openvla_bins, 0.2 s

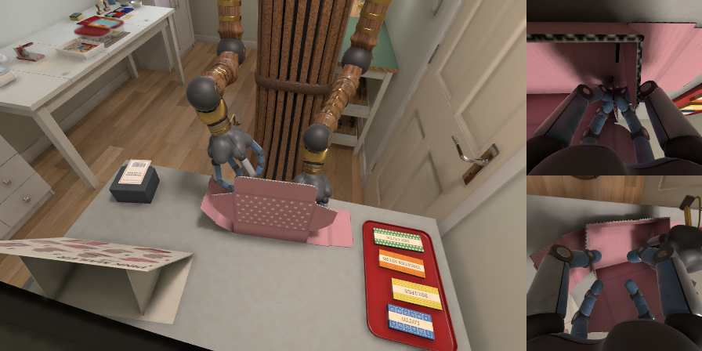R -52 10 777, 32 73 60, 54 38 -75, 70, tips 0 -45 179, 45 0 179, 0 45 179, -45 0 178. L 137 159 815, -6 95 32, 77 -15 62, 3, tips 0 12 173, 8 -2 173, -2 -10 173, -11 4 174. Base. Camera 751, 3 -66 -75

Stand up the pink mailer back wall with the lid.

97 109 127 123 137 110 92 128 128 128 128 128 128 128 128 128 128 128 128 128 128 128 128 128 128 0 128 128 128 128 128 128 128 128 128 128 128 128 128 128 128
